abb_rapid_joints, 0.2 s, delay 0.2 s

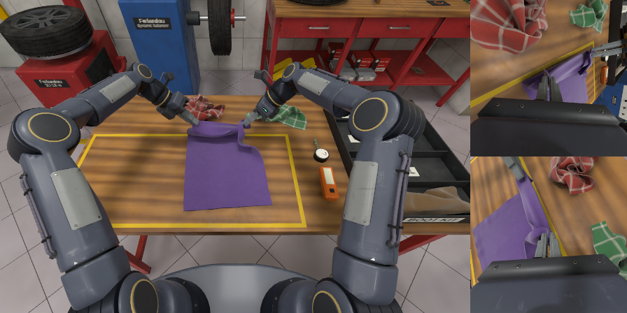R joints 0 55 10 58 11 66 -65, 626 -42 76, 1 62 -78, 92 -32 -24, 4. L joints 19 55 32 57 -7 72 -18, 623 147 76, 1 -62 -78, -35 -73 58, 4. Torso joints 430. Base. Head 0 52. Camera 49 1 617, 61 0 -79, 0 -100 0
T_ROB_R: MoveAbsJ [-0.3,54.7,10.3,57.9,10.7,65.8,-64.7], vmax, fine, tool0;
T_ROB_R: g_MoveTo 4.4;
T_ROB_L: MoveAbsJ [19.1,54.5,31.8,56.8,-7.2,72.5,-17.8], vmax, fine, tool0;
T_ROB_L: g_MoveTo 4.2;
Set_torso [430.4];
Set_base [0.0,0.0,0.0];
Set_head [0.1,52.1];

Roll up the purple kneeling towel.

T_ROB_R: MoveAbsJ [-5.5,61.3,3.5,47.4,7.8,69.7,-49.9], vmax, fine, tool0;
T_ROB_R: g_MoveTo 0.0;
T_ROB_L: MoveAbsJ [12.3,59.1,24.7,48.3,-10.8,74.4,-5.5], vmax, fine, tool0;
T_ROB_L: g_MoveTo 0.0;
